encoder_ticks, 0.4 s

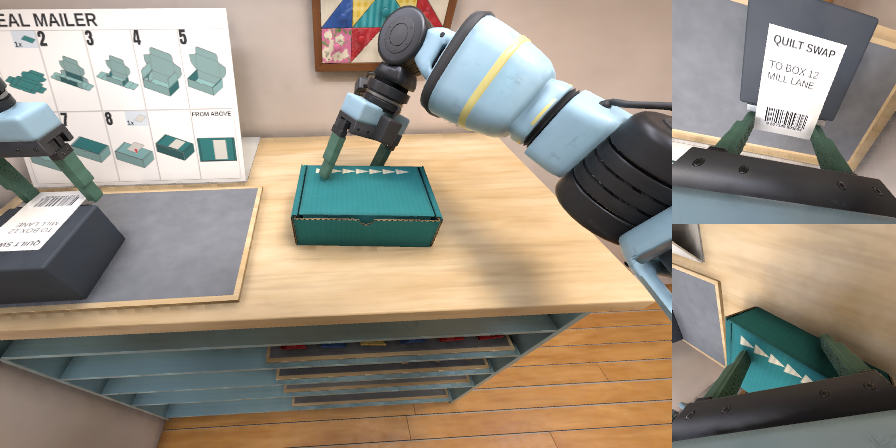R joints 127 13 -78 52 110 -95 14, 624 -49 905, -21 40 -89, 43 -79 -45, 97. L joints 145 57 -96 88 -80 101 33, 550 381 937, 0 0 -100, -2 100 0, 76. Torso joints 279. Base. Head -3 46. Camera 231 -4 1181, 70 -4 -72, -5 -100 0
3496,2194,1161,2641,3304,963,2212,97,3692,2696,961,3055,1142,3198,2422,76,279,0,0,2048,2015,2570

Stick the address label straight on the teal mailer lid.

3494,2191,1148,2648,3287,969,2219,96,3696,2692,964,3046,1144,3206,2419,74,278,0,0,2048,2015,2569
